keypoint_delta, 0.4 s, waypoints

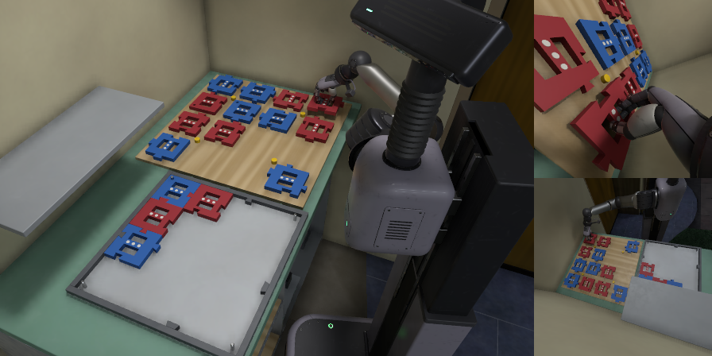R 200 784 1207, 7 98 17, -93 0 37, 11, tips 12 27 104, 20 51 105, 5 51 105, -8 34 49. Base. Camera 1655, 0 69 73, 100 0 0

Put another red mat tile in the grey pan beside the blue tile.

R371482409480501513498500495t502516495i499492498m499493497r499502497 B500500500
